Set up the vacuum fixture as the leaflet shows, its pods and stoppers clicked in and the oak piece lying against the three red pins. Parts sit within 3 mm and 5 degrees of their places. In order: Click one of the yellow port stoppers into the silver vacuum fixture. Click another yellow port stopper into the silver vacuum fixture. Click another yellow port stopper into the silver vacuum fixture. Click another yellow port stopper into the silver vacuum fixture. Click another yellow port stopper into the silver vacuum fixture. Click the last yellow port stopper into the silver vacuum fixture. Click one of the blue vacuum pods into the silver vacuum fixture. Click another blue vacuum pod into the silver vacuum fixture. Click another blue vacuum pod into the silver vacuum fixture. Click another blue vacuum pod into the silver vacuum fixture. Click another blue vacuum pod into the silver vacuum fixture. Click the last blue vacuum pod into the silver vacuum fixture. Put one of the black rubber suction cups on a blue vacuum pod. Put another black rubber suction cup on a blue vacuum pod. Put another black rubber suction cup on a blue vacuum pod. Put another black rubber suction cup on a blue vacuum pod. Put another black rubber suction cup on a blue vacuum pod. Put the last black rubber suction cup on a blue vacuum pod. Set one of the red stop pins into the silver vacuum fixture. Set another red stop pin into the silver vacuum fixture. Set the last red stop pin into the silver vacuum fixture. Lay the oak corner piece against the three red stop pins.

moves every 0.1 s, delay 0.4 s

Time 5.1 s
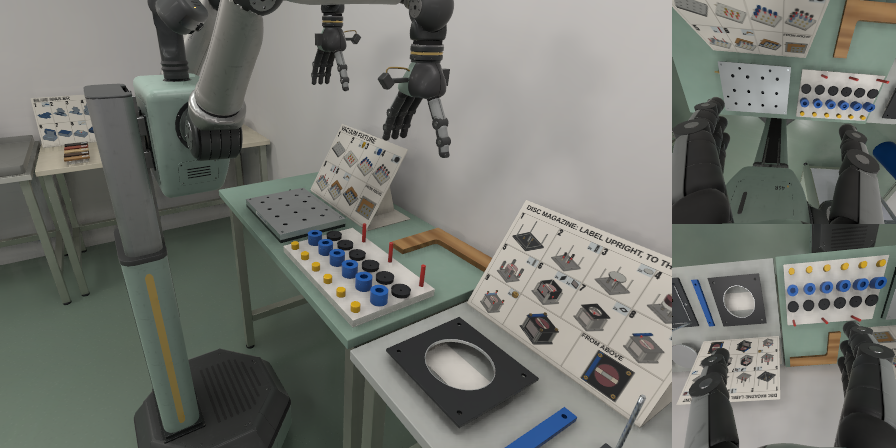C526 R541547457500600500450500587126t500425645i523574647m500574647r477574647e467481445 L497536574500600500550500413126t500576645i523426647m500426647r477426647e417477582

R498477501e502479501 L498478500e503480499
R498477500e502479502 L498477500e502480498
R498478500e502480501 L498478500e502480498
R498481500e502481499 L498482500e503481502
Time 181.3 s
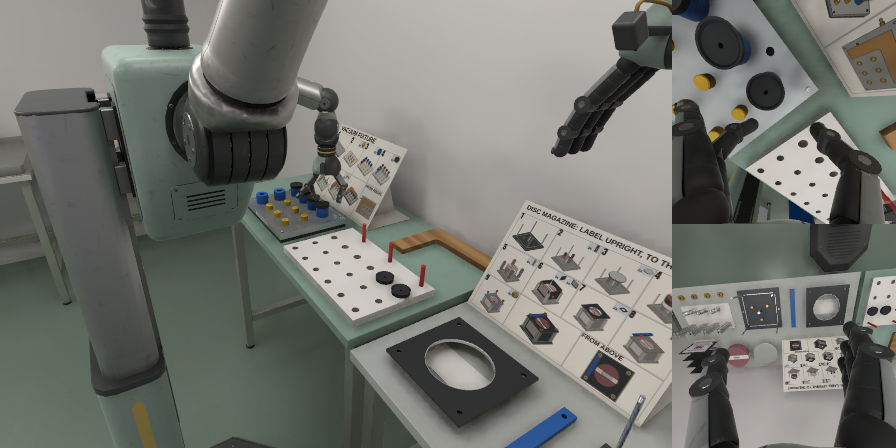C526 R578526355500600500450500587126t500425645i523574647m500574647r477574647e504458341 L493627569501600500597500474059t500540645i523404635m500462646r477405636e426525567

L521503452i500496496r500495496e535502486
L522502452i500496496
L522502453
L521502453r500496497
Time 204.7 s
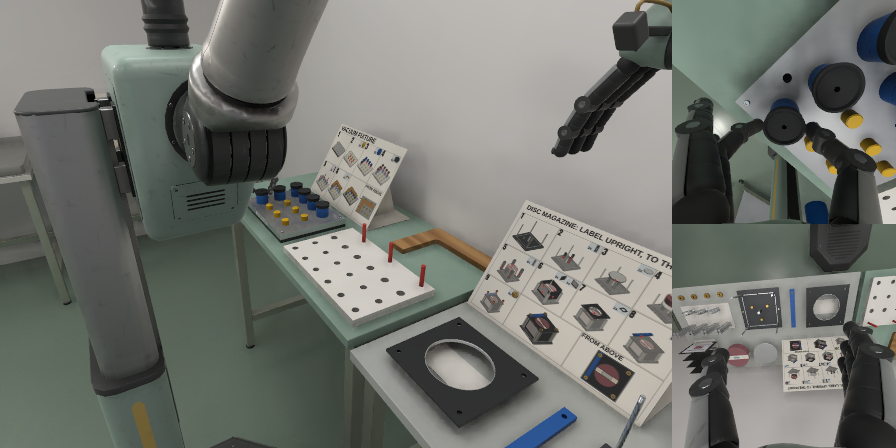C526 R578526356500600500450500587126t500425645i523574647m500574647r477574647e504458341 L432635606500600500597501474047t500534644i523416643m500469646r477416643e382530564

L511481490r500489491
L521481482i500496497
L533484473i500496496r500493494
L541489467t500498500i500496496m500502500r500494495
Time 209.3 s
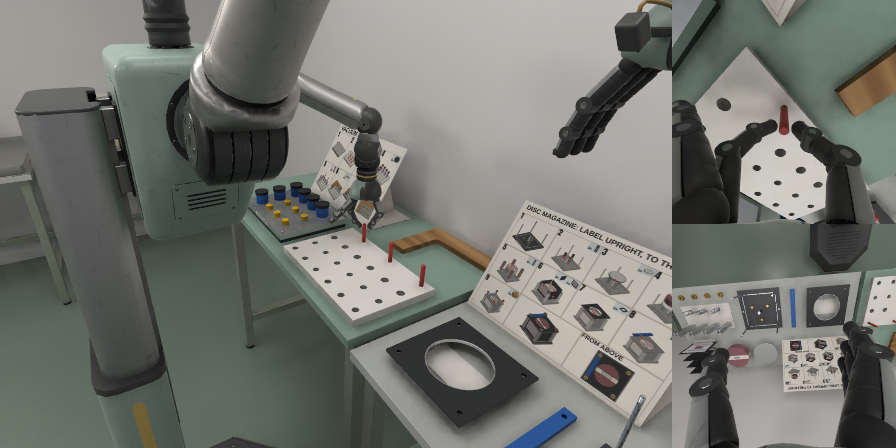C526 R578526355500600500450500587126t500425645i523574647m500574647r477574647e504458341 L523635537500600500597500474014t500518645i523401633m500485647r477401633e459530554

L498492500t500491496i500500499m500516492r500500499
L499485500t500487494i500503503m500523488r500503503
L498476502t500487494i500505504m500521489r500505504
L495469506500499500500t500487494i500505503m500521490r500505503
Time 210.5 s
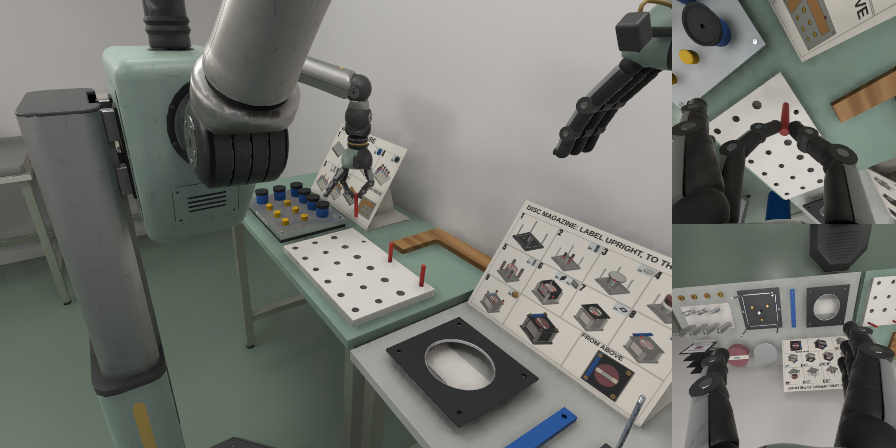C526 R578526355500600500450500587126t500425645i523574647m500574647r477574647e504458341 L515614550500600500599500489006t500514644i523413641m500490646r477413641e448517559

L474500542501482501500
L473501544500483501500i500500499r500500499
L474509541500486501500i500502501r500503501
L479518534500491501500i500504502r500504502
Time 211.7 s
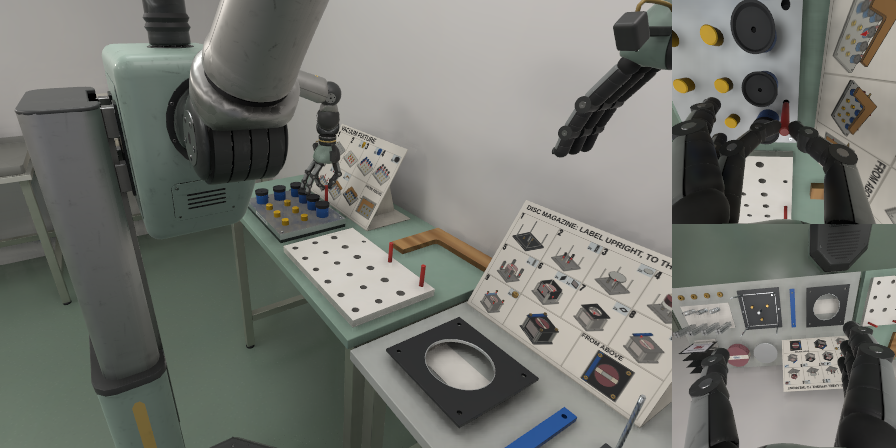C526 R578526356500600500450500587126t500425645i523574647m500574647r477574647e504458341 L492625591497600499591504542006t500514644i523423645m500490646r477423645e431523566

hold
hold
L500499499
L500499498
hold
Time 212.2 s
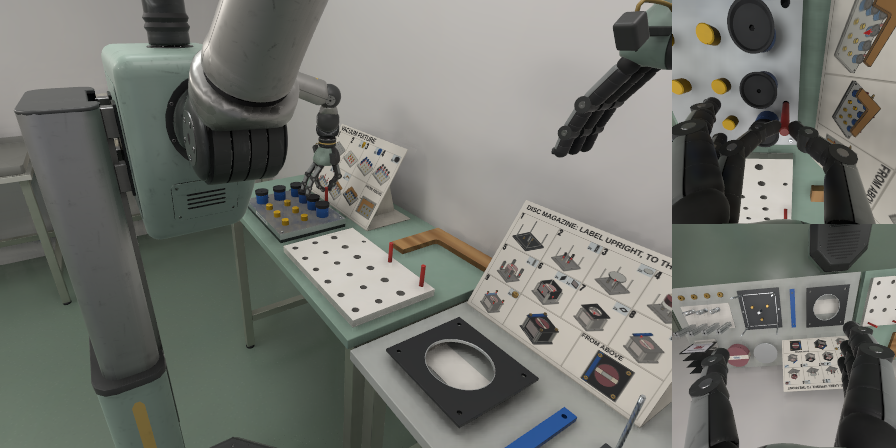C526 R578526355500600500450500587126t500425645i523574647m500574647r477574647e504458341 L492626591497600499591503542006t500514644i523423645m500490646r477423645e432523566

hold
hold
L498499500
hold
L497500500
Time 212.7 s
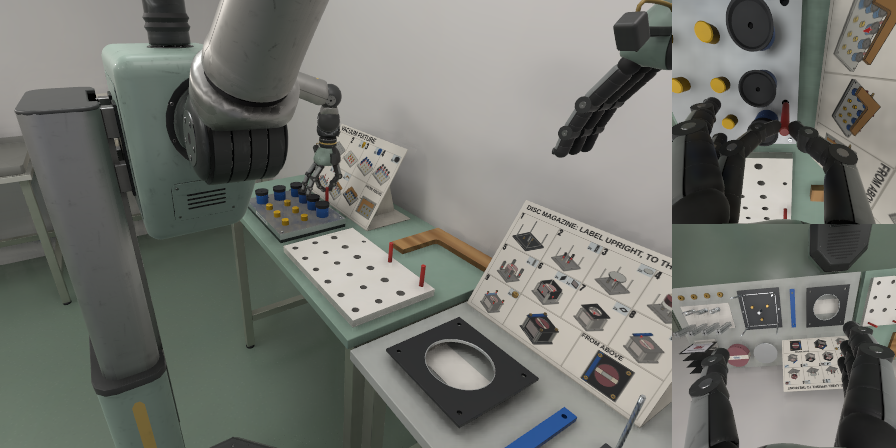C526 R578526355500600500450500587126t500425645i523574647m500574647r477574647e504458341 L492626590497600499591503542006t500514644i523423645m500490646r477423645e432523566

L498501500
L498502500
L499502499
L499502499
L500501500
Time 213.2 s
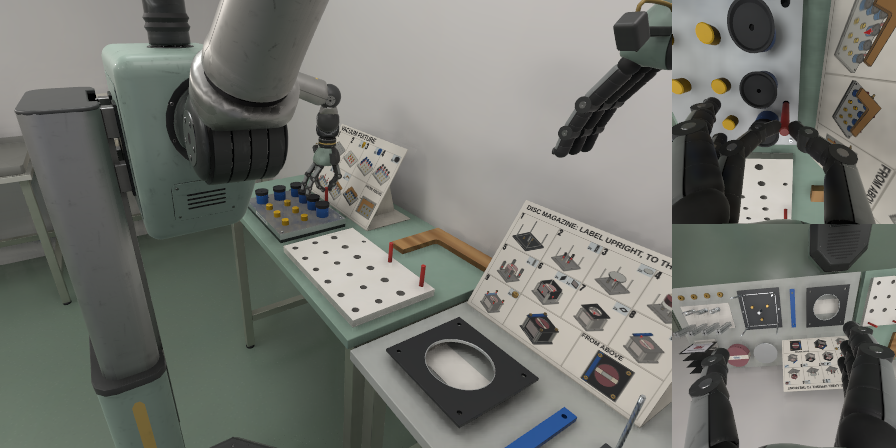C526 R578526355500600500450500587126t500425645i523574647m500574647r477574647e504458341 L492627591497600499591503542006t500514644i523423645m500490646r477423645e431523566

L500501500
L499502499
L499502499
hold
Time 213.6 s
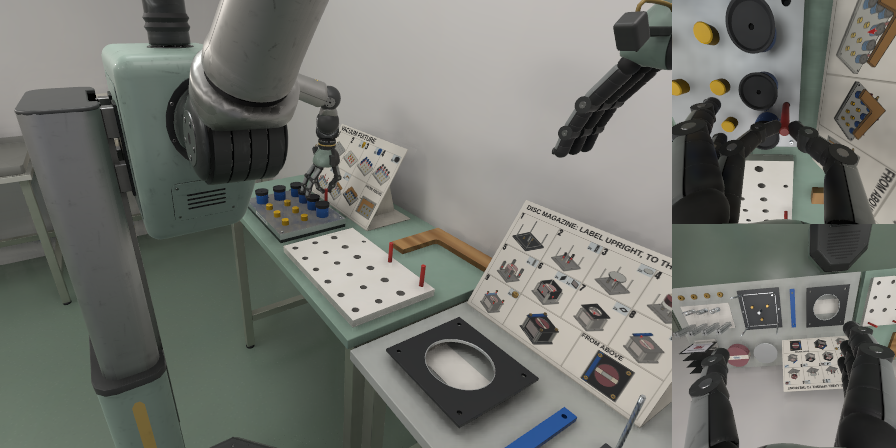C526 R578526355500600500450500587126t500425645i523574647m500574647r477574647e504458341 L492628591497600499591503542006t500514644i523423645m500490646r477423645e432524566

hold
hold
L498500499
L498503499
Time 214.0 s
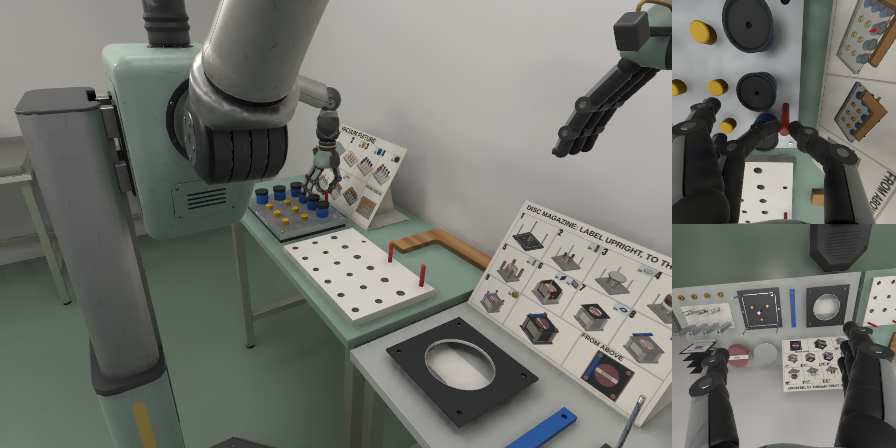C526 R578526355500600500450500587126t500425645i523574647m500574647r477574647e504458341 L492629591497600499591503542006t500514644i523423645m500490646r477423645e432525566

L499504499
L499504500
L499504500
L499505499
L500505499500500499500
L499503499
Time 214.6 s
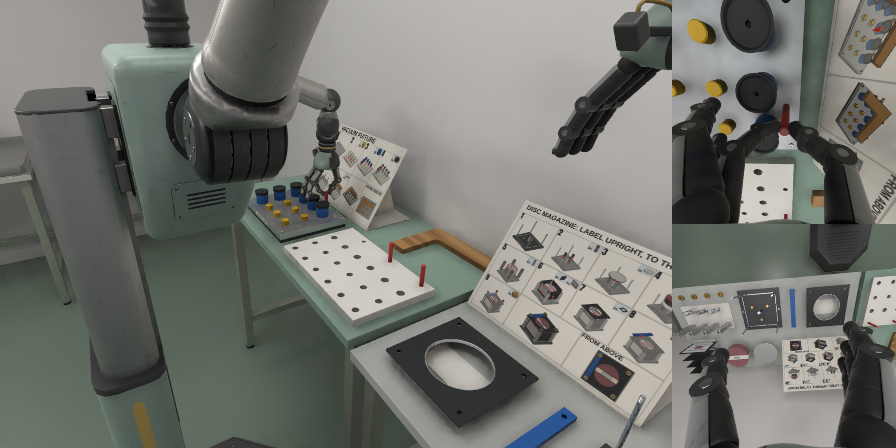C526 R578526355500600500450500587126t500425645i523574647m500574647r477574647e504458341 L492630590497600499591503542006t500514644i523423645m500490646r477423645e432525566

hold
hold
hold
hold
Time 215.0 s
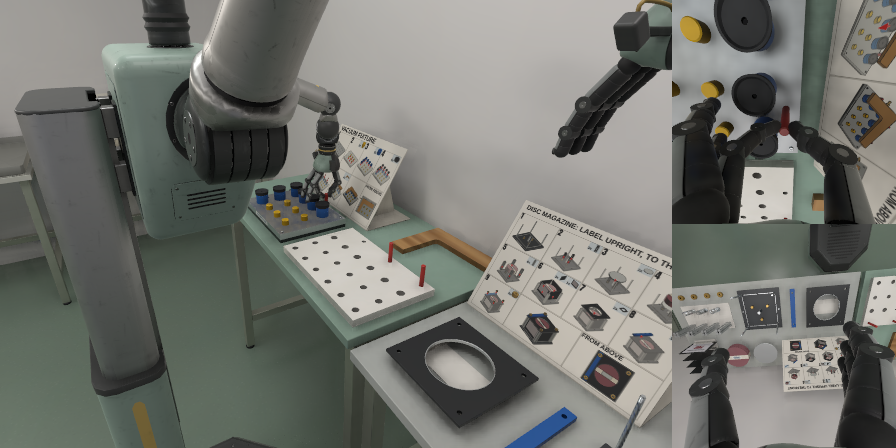C526 R578526355500600500450500587126t500425645i523574647m500574647r477574647e504458341 L492633591497600499591503542006t500514644i523423645m500490646r477423645e433527566

Lt500490496m500516493
L499498500t500497499m500506498
Lt500501500m500499500
hold
Lt500501500
Lm500500499
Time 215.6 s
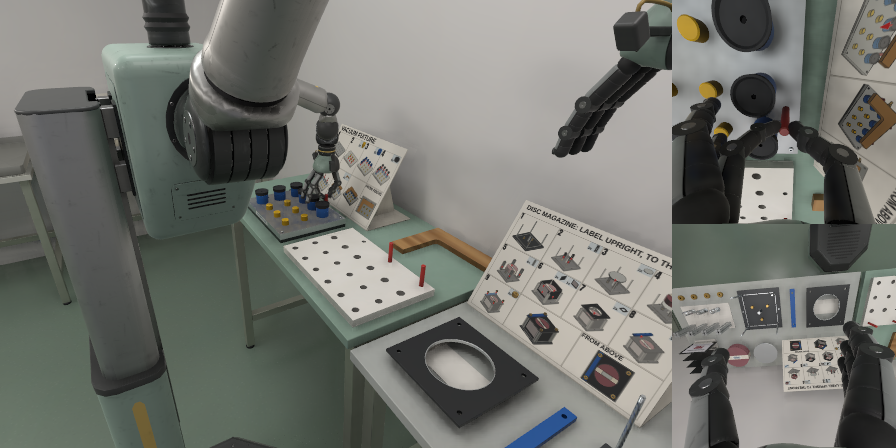C526 R578526355500600500450500587126t500425645i523574647m500574647r477574647e504458341 L492633590498600499591503542006t500514644i523423645m500490646r477423645e432527566

Lt500503500i500498499m500497500r500498499
L499498499t500507500i500491495m500492500r500490495
L499492499t500507500i500483491r500486493
L500486497t500504500i500483490m500495500r500486492
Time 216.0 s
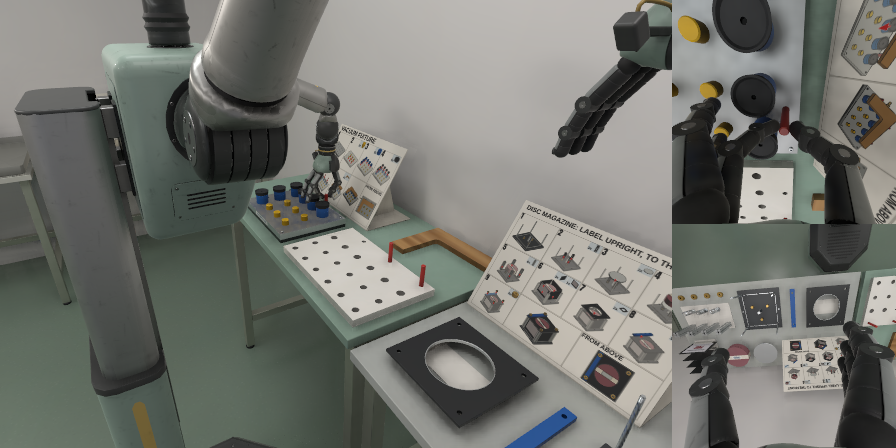C526 R578526355500600500450500587126t500425645i523574647m500574647r477574647e504458341 L492633591498600499591503542010t500515644i523423645m500488647r477423645e432527566

L506484488500501500500i500488492r500487491
L512486477500503500500i500491493r500488491
L519492464500506500500i500493495
L524496456500509500500r500495496
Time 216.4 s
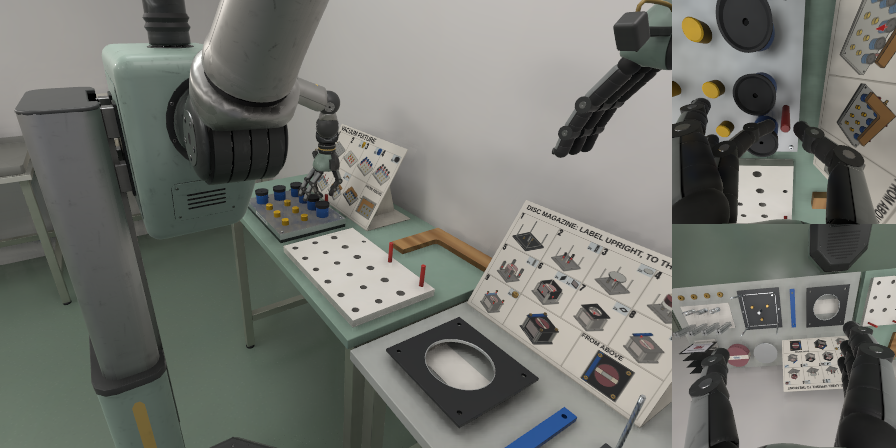C526 R578526355500600500450500587126t500425645i523574647m500574647r477574647e504458341 L492631590498600499591503542022t500521645i523410639m500481647r477412640e432526566

L525499454500510500500i500498498
L525499453500511499500
L525499454500513499500i500497498r500499499e526496490
L525499455499514499500
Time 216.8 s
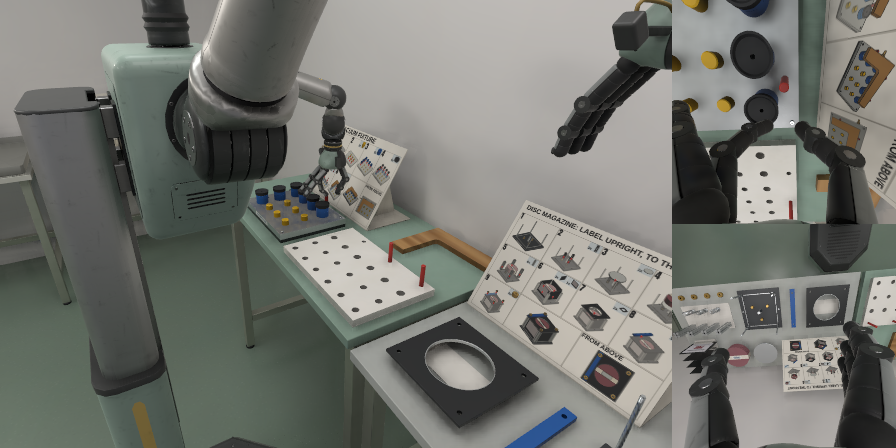C526 R578526355500600500450500587126t500425645i523574647m500574647r477574647e504458341 L498626579498600499593502536024t500522645i523398630m500480647r477399631e433524565

L525499454499515499500i500498498
L525499454500515499500
L526499453500515499500
L526499453500514499500
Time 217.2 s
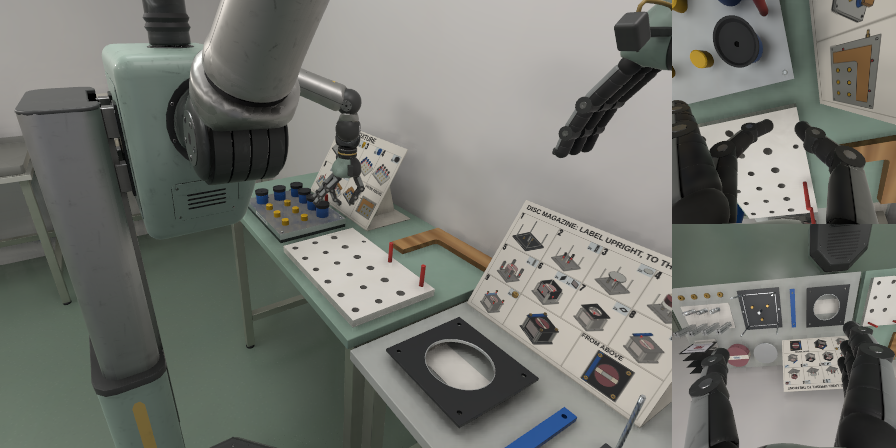C526 R578526355500600500450500587126t500425645i523574647m500574647r477574647e504458341 L510626559498600500598502518024t500522645i523399630m500480647r477398629e443523562

L526499454500513499500
L525499455500512500500
L524499455500510500500
L523500457500508499500e530499472
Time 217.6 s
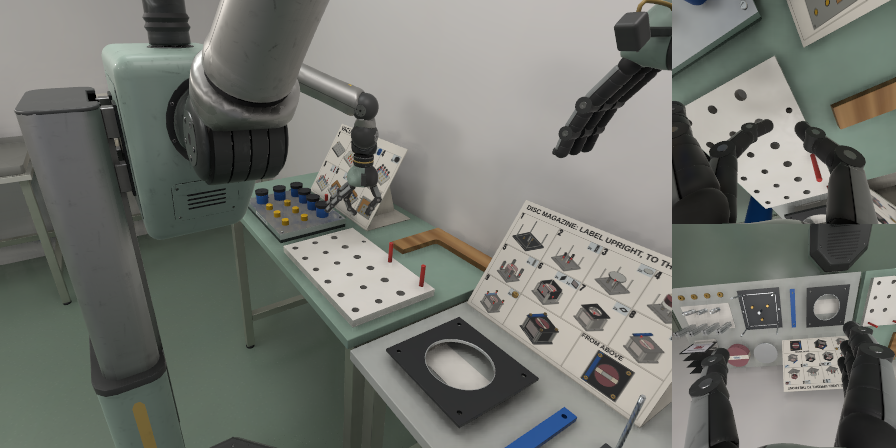C526 R578526355500600500450500587126t500425645i523574647m500574647r477574647e504458341 L520626541499600500600501499024t500522645i523397629m500480647r477398629e455523556

L520501463500506499500e526501473
L516501471500504499500
L510505482
L505508491
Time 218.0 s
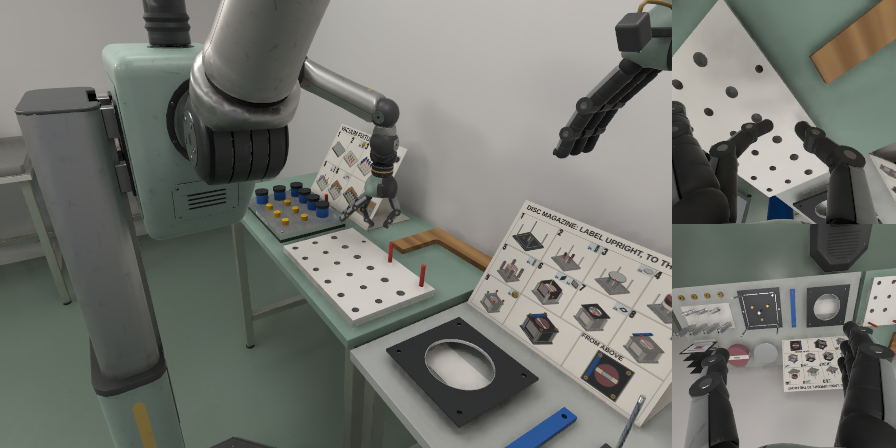C526 R578526355500600500450500587126t500425645i523574647m500574647r477574647e504458341 L533626519499600500598501479024t500522645i523397629m500480647r477398629e469523545

hold
L499502500
hold
hold
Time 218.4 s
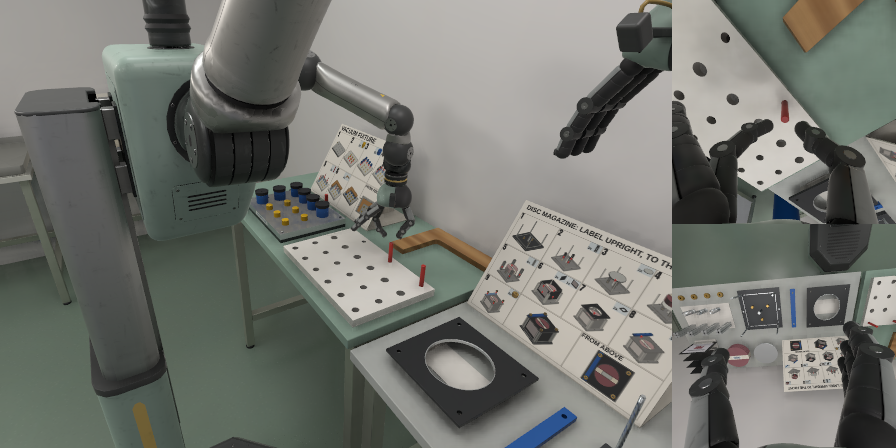C526 R578526355500600500450500587126t500425645i523574647m500574647r477574647e504458341 L540628507500600500597500475024t500522645i523397629m500480647r477398629e478524536

hold
hold
L498499501
hold
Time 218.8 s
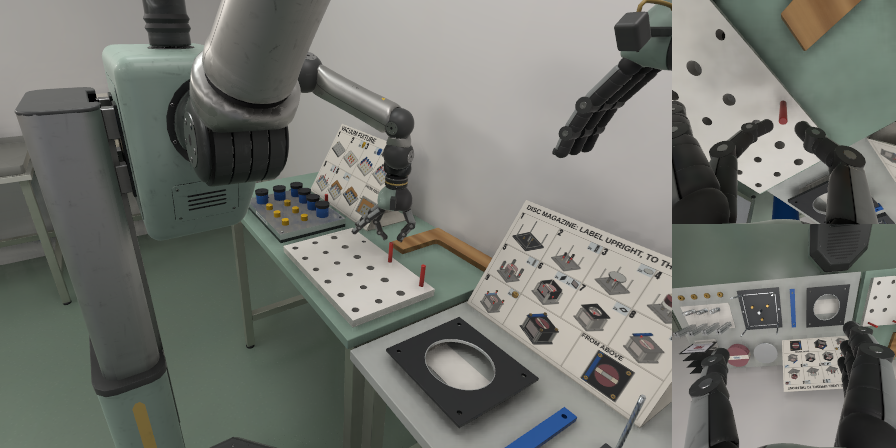C526 R578526355500600500450500587126t500425645i523574647m500574647r477574647e504458341 L540629507500600500597500475024t500522645i523397629m500480647r477398629e479526535

L498499501
hold
hold
L497505500
L497512499
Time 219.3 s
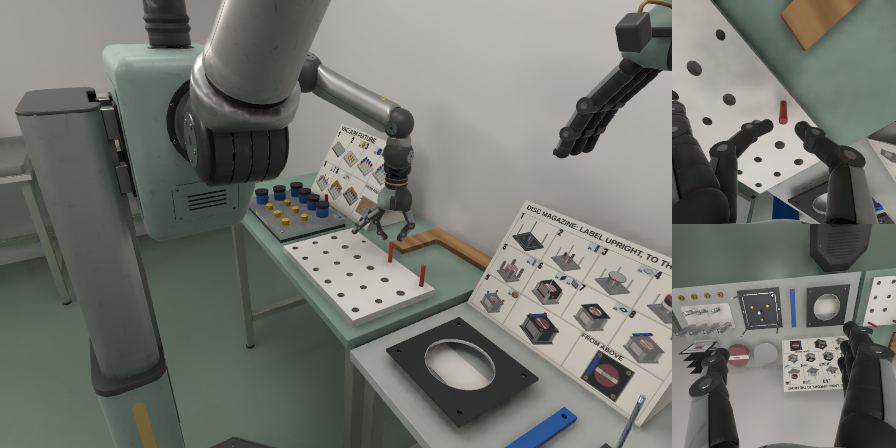C526 R578526355500600500450500587126t500425645i523574647m500574647r477574647e504458341 L540629507500600500597500475024t500522645i523397629m500480647r477398629e479526535

L498512500
L498508500t500499500m500502500
L498504500t500496500m500505500
L498502500
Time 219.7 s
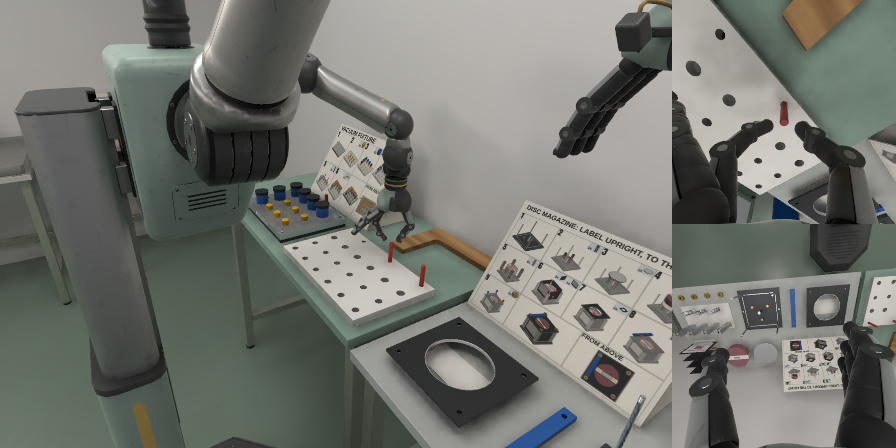C526 R578526355500600500450500587126t500425645i523574647m500574647r477574647e504458341 L539631507500600500597500475024t500522645i523397629m500480647r477398629e479526535

L499500501t500496500m500505500
Lt500496500m500505500
Lt500496500m500505500
Lt500496500m500505500
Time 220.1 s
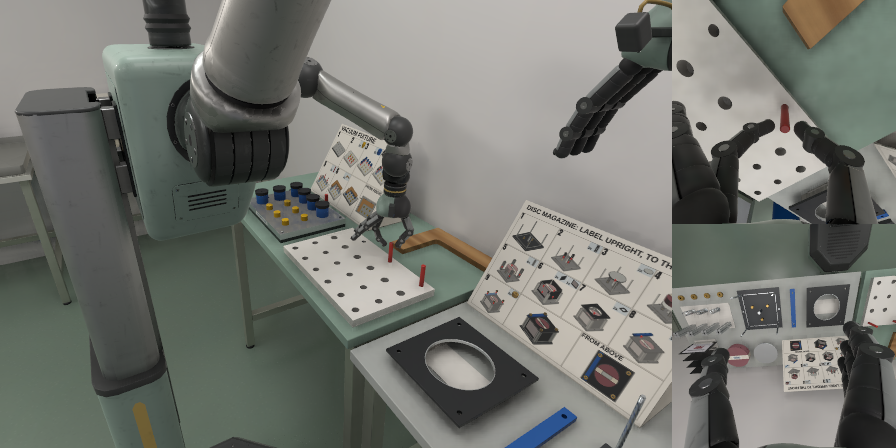C526 R578526355500600500450500587126t500425645i523574647m500574647r477574647e504458341 L539634507500600500597500475019t500520645i523397629m500483647r477398629e479529534

Lt500496500m500505500
L498498500t500498499i500501501m500506498r500501501
L498493500t500493497i500505504m500514493r500504504
L498486501t500487494i500506505m500521488r500506505
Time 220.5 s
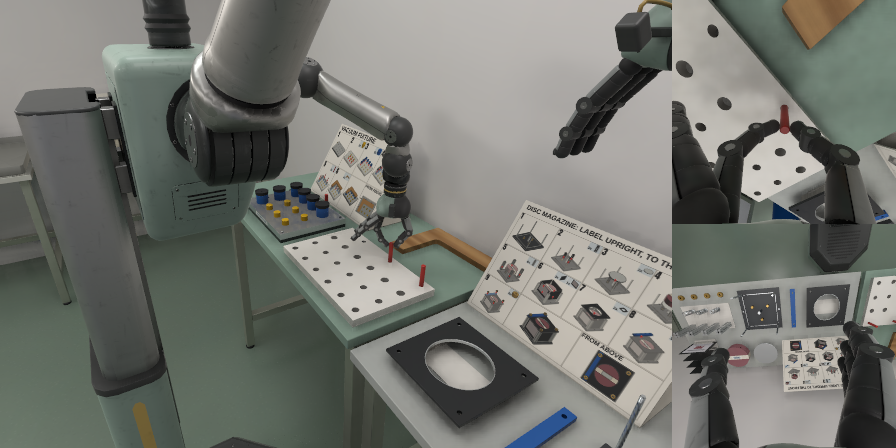C526 R578526355500600500450500587126t500425645i523574647m500574647r477574647e504458341 L540635507500600500597500475011t500516644i523397629m500487647r477398629e479529534

L498476502t500486494i500506505m500521489r500506505
L496469504500501500500t500486494i500506505r500506505
L491464513t500486494i500506505r500506505
L485463523499502500500t500490496i500507505m500514494r500507505
L479468534499504500500t500494498i500507504m500509497
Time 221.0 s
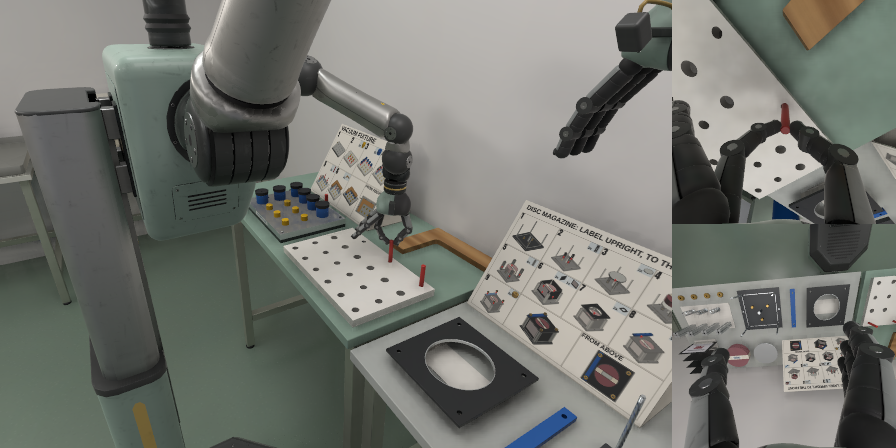C526 R578526355500600500450500587126t500425645i523574647m500574647r477574647e504458341 L539632507500600500597500475006t500515644i523401632m500490646r477400632e478527535

L475477541500506501500
L474486544500507501500i500505503r500504502
L473490545500507501500i500507504r500504503e471489520
L472495545500508501500i500507504r500505503e472491518
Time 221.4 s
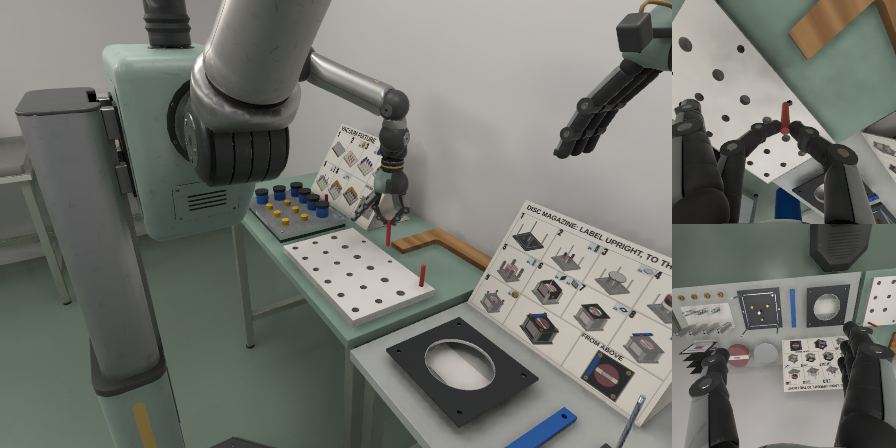C526 R578526355500600500450500587126t500425645i523574647m500574647r477574647e504458341 L536617512501600500596499473006t500514644i523408638m500490646r477408638e473518541

L473496545501509500500
L473498545501509500500m500511495r500499499
L471500547500510501500t500492497m500512494r500500499
L473499546500511501500t500491496i500501500m500515493r500501500
